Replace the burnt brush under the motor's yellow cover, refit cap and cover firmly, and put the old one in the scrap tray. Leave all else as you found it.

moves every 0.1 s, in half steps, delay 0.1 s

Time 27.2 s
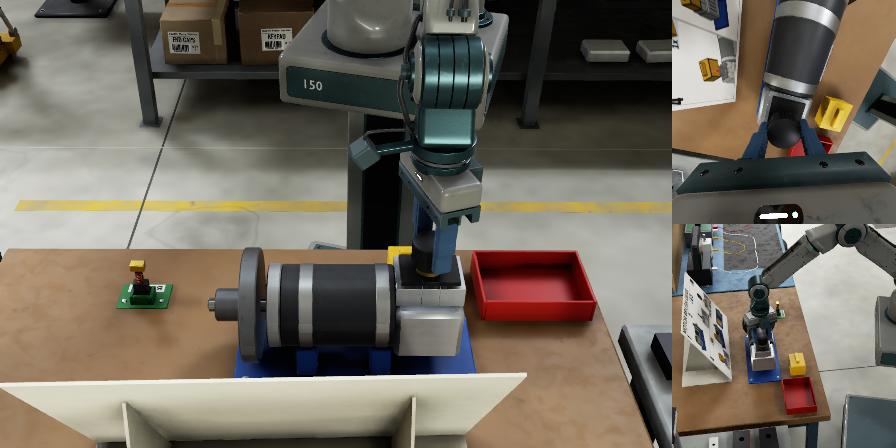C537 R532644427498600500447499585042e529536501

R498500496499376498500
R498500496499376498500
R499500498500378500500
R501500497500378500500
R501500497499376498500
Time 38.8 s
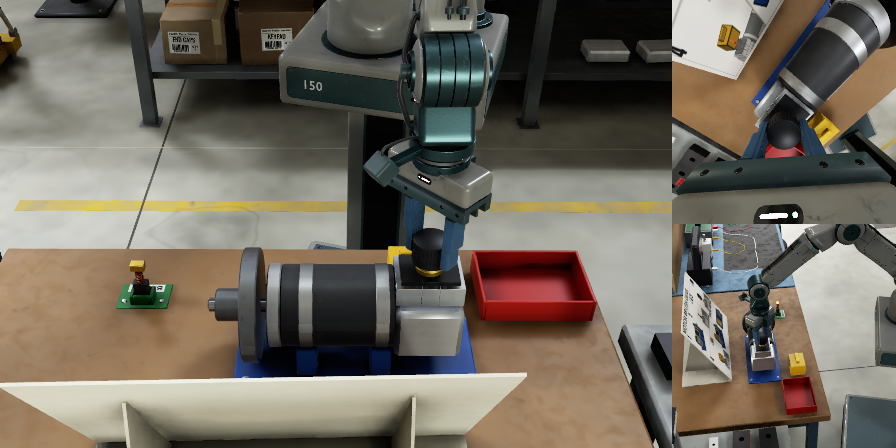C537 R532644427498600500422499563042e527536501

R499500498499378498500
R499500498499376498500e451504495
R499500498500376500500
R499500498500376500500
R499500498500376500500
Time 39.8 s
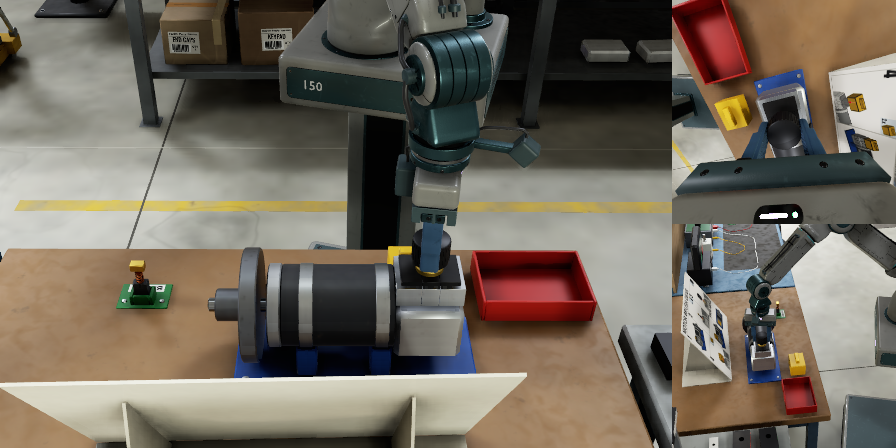C537 R532643429501600499495499400042e506539499

R500498500500376500500
R500498500500376500500
R500496500500384500500
R499488498500426500500
R500480500500470500500
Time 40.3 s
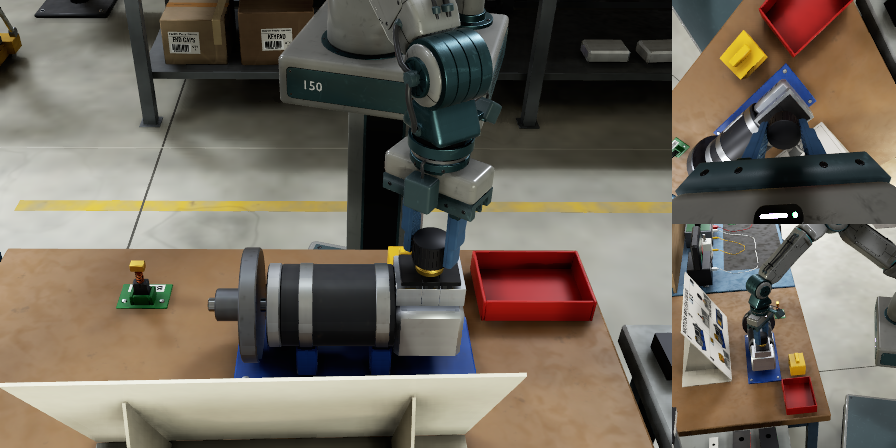C537 R531643429502600501590499456042e496544498

R500484500
hold
hold
hold
R501484502
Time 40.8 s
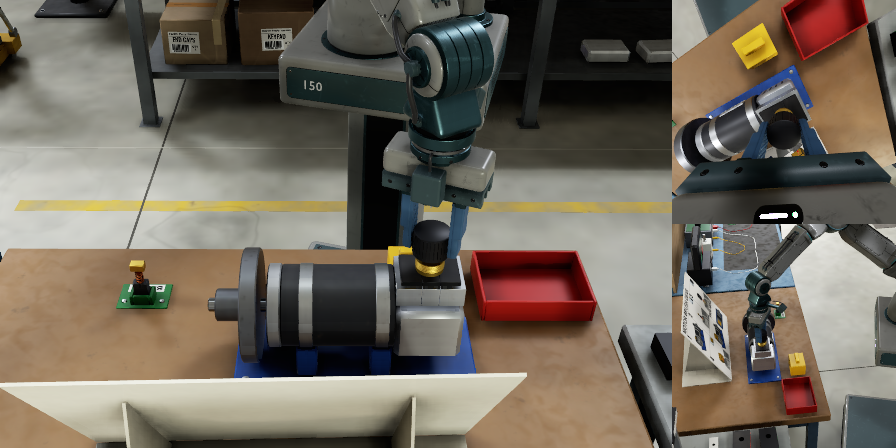C537 R531640428502600501592499461042e496543498

R495470509500506500500
R473470535500534500500
R449482565500566500500
R436502578500592500500
R439518576502604499500
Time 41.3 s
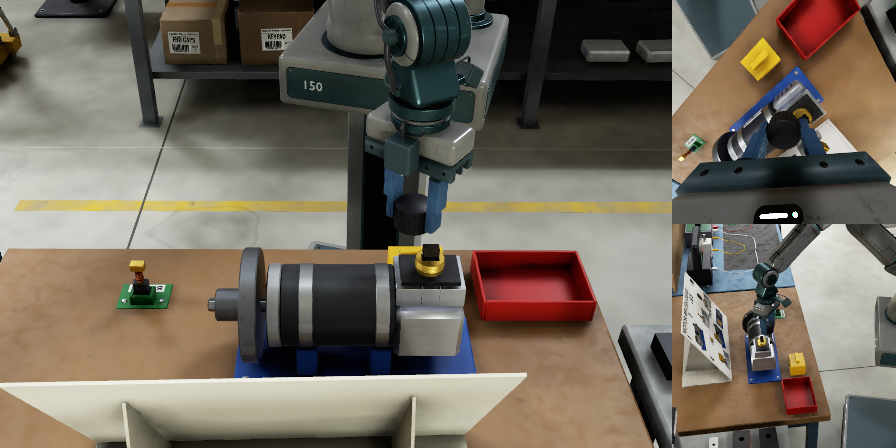C537 R523636440502600499569498427042e494532509

R446532568503610501500
R450540562503612501500
R456550552500612500500
R462558545500612500500
R467566538500612500500
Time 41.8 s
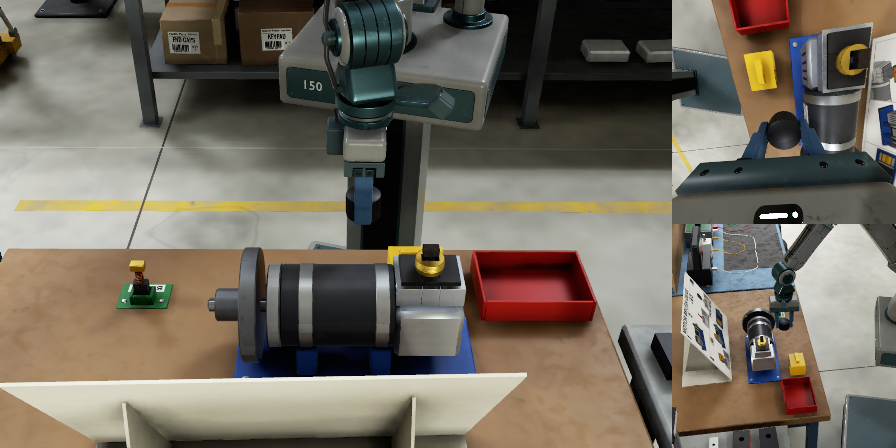C537 R511647455501600499476499403042e498526514

R473572535500612500500
R477580531500612500500
R480588527500612500500
R485598520501608502500
R489600514501598502500
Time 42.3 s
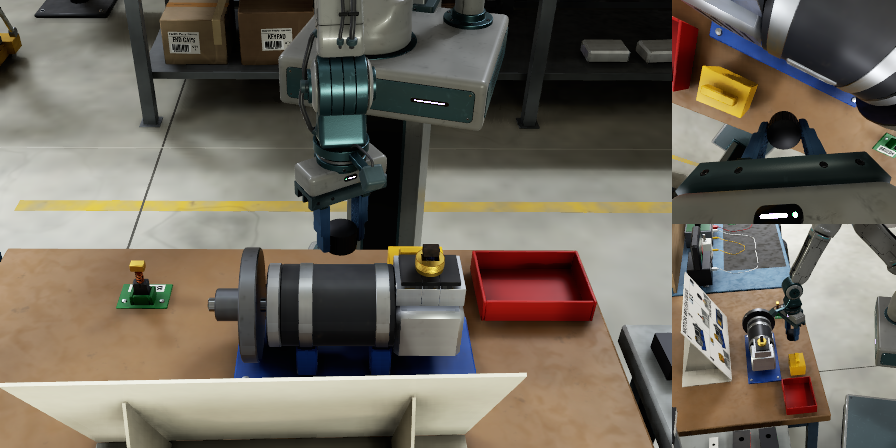C537 R506669461500600498405499467042e505534504

R492582506500568500500
R495558503500536500500
R497536499500514500500
R502522499
R502510499
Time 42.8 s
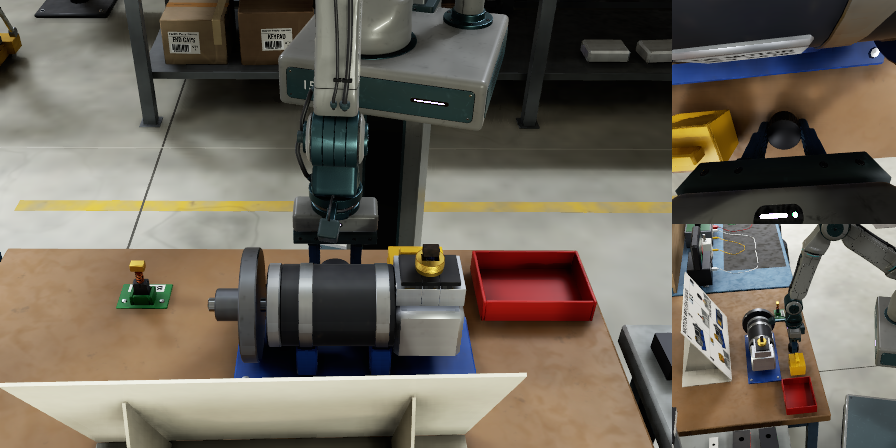C537 R505683462499600499400499501042e507543496

hold
hold
R502510499499498498516
hold
hold
hold
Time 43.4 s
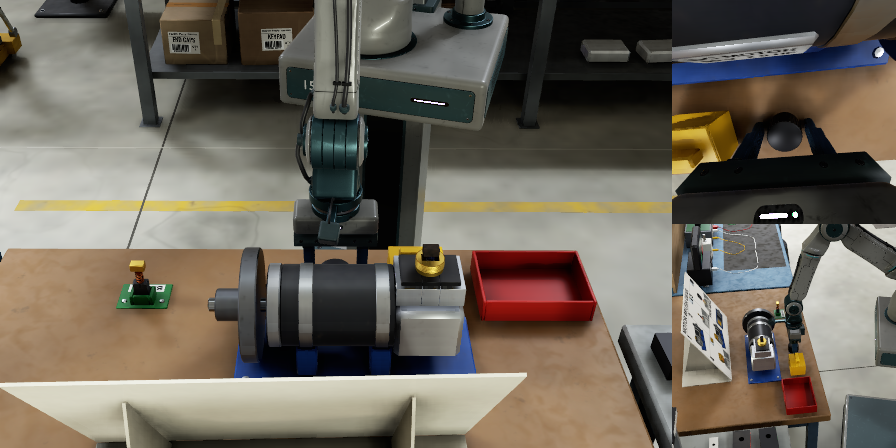C537 R505684462500600499400500500058e507544495

R500492500500500500500
R501474502
R505446497
R511414490
R521396474
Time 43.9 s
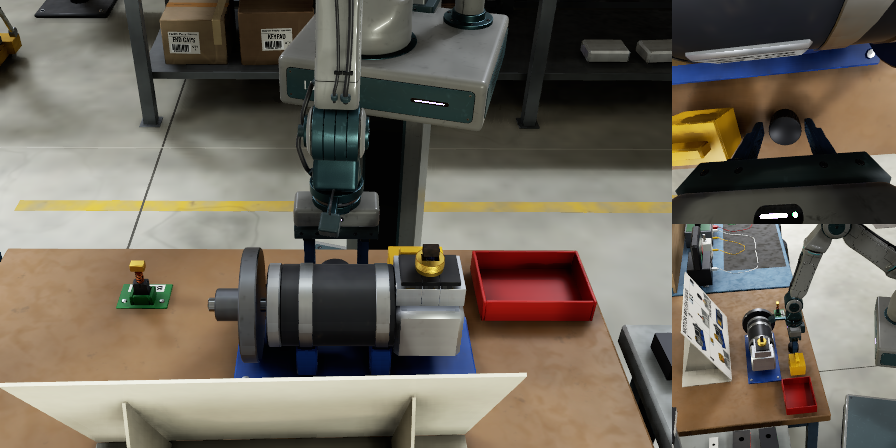C537 R506677461499600499400499500058e508537501

R535390457
R547394442500500500480
R555398431
R559404425
R563410423
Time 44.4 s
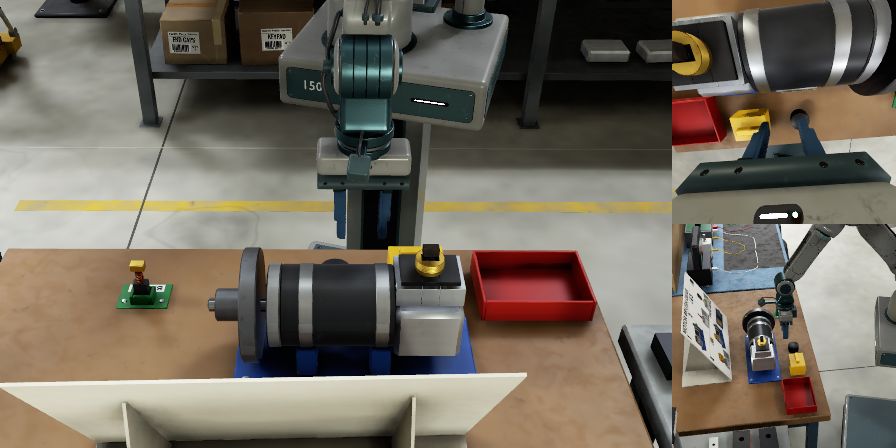C537 R517649448499600498400499500038e516527510

R566424421
R569442418
R558472432
R535508458
R512522483
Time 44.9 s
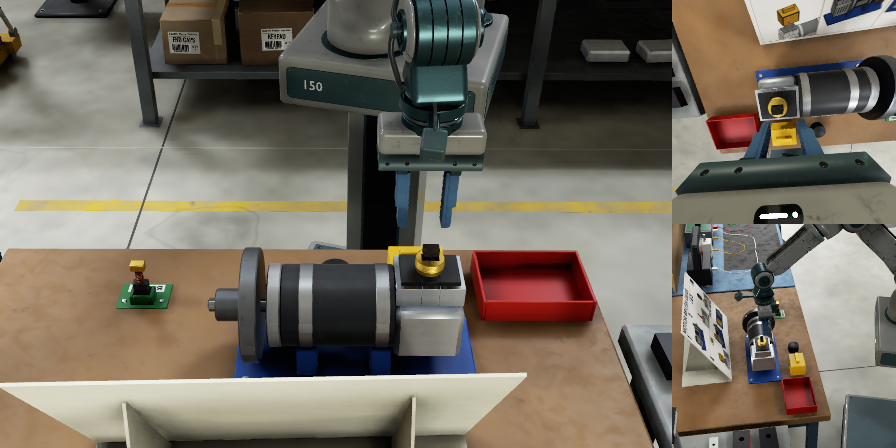C537 R533635429499600499400499500038e523532504

R502516495
hold
hold
hold
hold
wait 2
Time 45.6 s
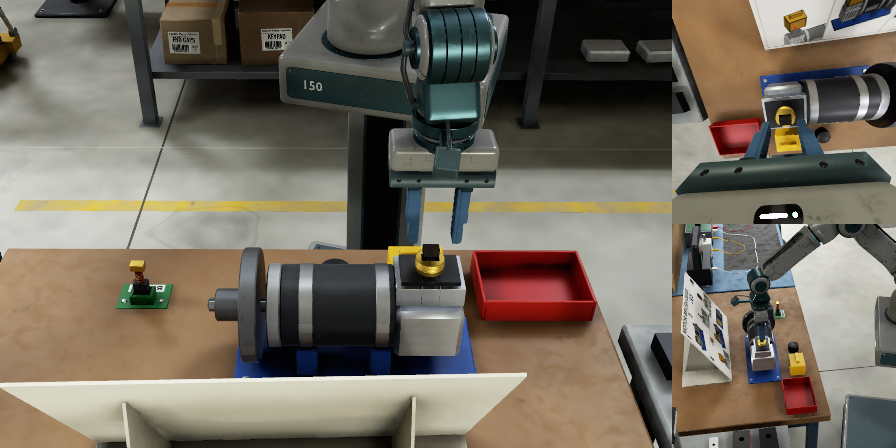C537 R533637428499600499400499500038e523533503

R498512501
R496524500
R496530500
R497524499
R500514500
R500506500
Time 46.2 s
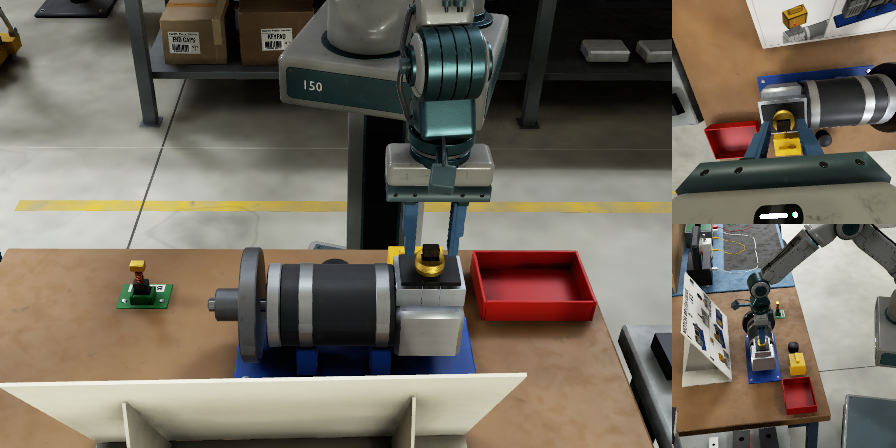C537 R533642428499600499400499500038e523535501

hold
R500500500500500500462
hold
hold
hold
